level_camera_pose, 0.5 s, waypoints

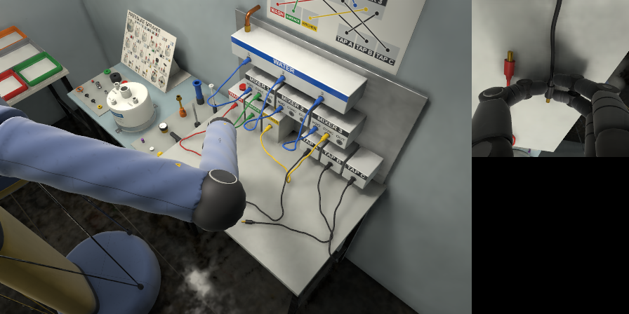R -152 1146 720, -9 99 5, -51 0 -86, 7, tips 0 -16 158, 15 13 160, -15 14 160. Base. Camera 1961, -5 80 60, 100 6 0
R462786430491599505449500414007t500500500i500500500m500500500 B500500500

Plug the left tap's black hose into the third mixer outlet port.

R465779427491599506441500419000t500507496i500494497m500493496
